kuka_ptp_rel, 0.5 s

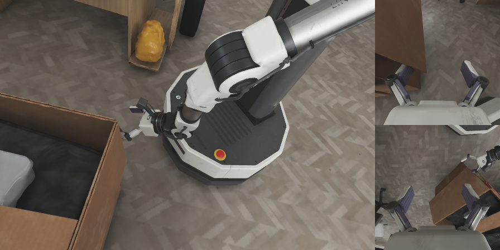R joints 133 7 136 51 6 -56, 382 -270 734, 0 0 -100, 0 100 0, 96. L joints 52 -18 55 -30 55 167, 461 -77 375, 54 -67 -51, -78 -62 -2, 96. Torso joints 525. Camera 659 332 1111, -43 -34 -83, -82 54 20

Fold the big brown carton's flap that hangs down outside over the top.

L: PTP_REL {A1 10.31, A2 -0.68, A3 18.13, A4 -12.73, A5 16.60, A6 -7.64}
